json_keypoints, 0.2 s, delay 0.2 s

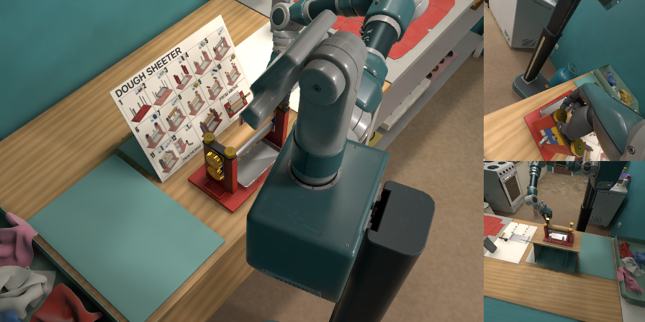R 257 -477 196, -1 0 -100, -24 97 0, 13, tips 10 26 124, 18 64 125, 6 44 69, -10 42 61, -22 41 55. Base. Camera -39 460 1220, 25 -55 -80, -91 -41 0
{"arm": {"points": [258.1, -477.2, 315.5, 261.1, -493.1, 195.5, 253.2, -461.1, 195.6], "thumb": [10.4, 26.3, 124.2], "index": [18.4, 64.0, 125.4], "middle": [6.4, 44.4, 69.0], "ring": [-9.8, 42.3, 61.0], "little": [-21.8, 40.8, 55.2]}, "base": [0.0, 0.0, 0.000]}

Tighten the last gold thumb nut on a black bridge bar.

{"arm": {"points": [257.8, -477.2, 315.8, 261.8, -496.4, 195.7, 252.3, -457.7, 195.8], "thumb": [15.0, 21.4, 123.9], "index": [15.4, 69.0, 125.2], "middle": [6.4, 44.4, 68.6], "ring": [-9.8, 42.3, 61.1], "little": [-21.5, 40.8, 54.9]}}
